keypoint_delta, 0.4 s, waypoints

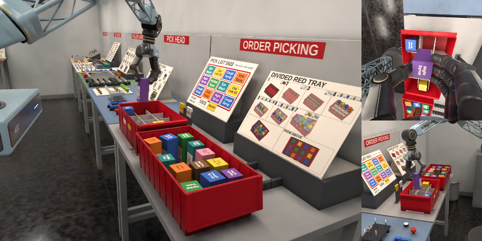R -184 225 1352, -14 99 -9, 89 17 43, 43, tips 0 -33 175, 30 31 177, 0 34 178, -30 31 178. Base. Camera 508, 1 31 95, 100 -2 0

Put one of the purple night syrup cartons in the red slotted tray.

R489589524518504510491497498t500510497i500497499m500490498r500494499 B500500500
